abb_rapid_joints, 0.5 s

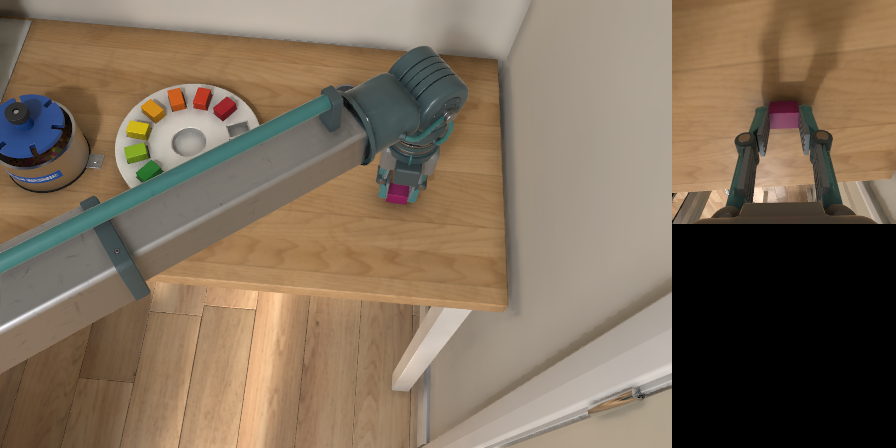R joints 52 88 231 235 0 -87 -47, 618 -732 30, 0 0 -100, -8 -100 0, 29. Torso joints 605. Base. Camera 185 -641 801, 43 -1 -90, 7 -100 4
MoveAbsJ [52.2,87.7,231.0,235.3,0.2,-87.5,-47.5], vmax, fine, tool0;
g_MoveTo 29.0;
Set_torso [605.0];
Set_base [0.0,0.0,0.0];

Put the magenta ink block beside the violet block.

MoveAbsJ [48.7,90.7,213.8,218.0,0.2,-90.5,-52.2], vmax, fine, tool0;
g_MoveTo 20.1;
Set_base [-0.1,0.0,0.0];
